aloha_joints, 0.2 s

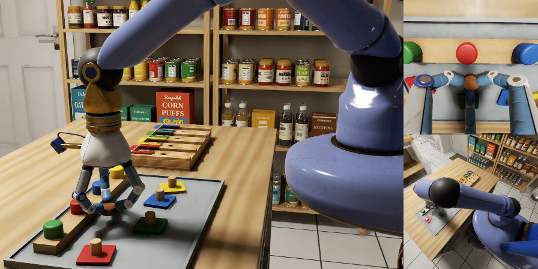R joints -50 54 -38 87 40 53 119, 539 226 36, 0 0 -100, -50 -87 0, 25, tips 0 -21 132, 18 10 132, -18 9 132. Torso joints 528. Base. Camera 227 916 384, 19 -94 -27, -98 -20 0
[-0.873, 0.951, -0.670, 1.518, 0.691, 0.919, 2.069, 0.18, 0.000, -0.021, 0.132, 0.018, 0.010, 0.132, -0.018, 0.009, 0.132, 0.528, 0.000, 0.000, 0.000]

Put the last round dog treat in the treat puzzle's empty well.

[-0.884, 0.916, -0.690, 1.512, 0.667, 0.959, 2.085, 0.07, 0.000, -0.017, 0.130, 0.012, 0.007, 0.128, -0.011, 0.006, 0.129, 0.528, 0.000, 0.000, 0.000]
